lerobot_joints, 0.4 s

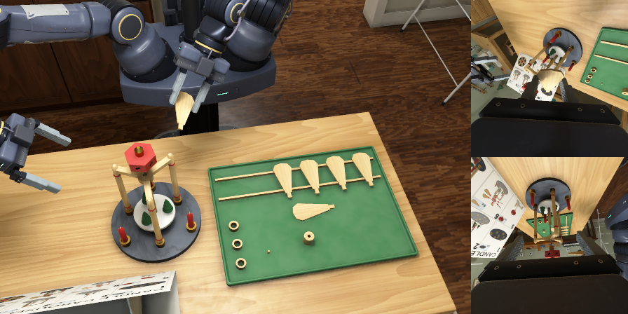R joints 56 50 75 59 -24 93 -80, 537 -333 256, 9 70 -70, -99 12 -1, 110. L joints -28 15 13 113 -29 24 56, 424 -60 273, 48 -49 -73, 17 86 -48, 44. Torso joints 531. Base. Camera 1182 -77 1082, -59 10 -80, 16 99 1
{"right_j1.pos": 55.7, "right_j2.pos": 50.2, "right_j3.pos": 75.0, "right_j4.pos": 58.8, "right_j5.pos": -24.0, "right_j6.pos": 92.7, "right_j7.pos": -80.4, "right_grip.pos": 100, "left_j1.pos": -28.0, "left_j2.pos": 14.7, "left_j3.pos": 13.1, "left_j4.pos": 113.5, "left_j5.pos": -29.2, "left_j6.pos": 23.9, "left_j7.pos": 56.1, "left_grip.pos": 40, "t1.pos": 530.5, "forward.pos": 0.0, "left.pos": 0.0, "turn_left.pos": 0.0}

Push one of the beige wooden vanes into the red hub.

{"right_j1.pos": 55.7, "right_j2.pos": 50.1, "right_j3.pos": 75.0, "right_j4.pos": 58.8, "right_j5.pos": -24.0, "right_j6.pos": 92.6, "right_j7.pos": -80.3, "right_grip.pos": 100, "left_j1.pos": -30.5, "left_j2.pos": 21.8, "left_j3.pos": 14.6, "left_j4.pos": 108.0, "left_j5.pos": -27.3, "left_j6.pos": 20.1, "left_j7.pos": 57.7, "left_grip.pos": 31, "t1.pos": 530.5, "forward.pos": 0.0, "left.pos": 0.0, "turn_left.pos": 0.0}
